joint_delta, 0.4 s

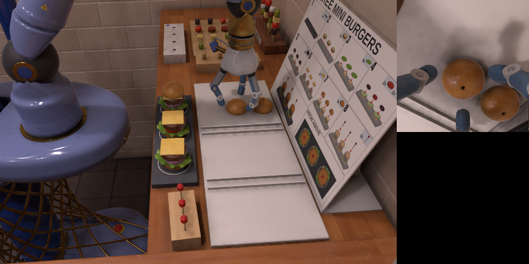R joints -12 28 1 101 0 50 -4, 514 104 942, 0 0 -100, 96 29 0, 66, tips 0 -41 147, 35 20 147, -35 20 147. Torso joints 530. Base. Camera 494 -612 1435, -9 76 -65, 99 10 -2

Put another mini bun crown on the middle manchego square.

R500517500508500474500501t500501500i500500500m499501500 B500500500
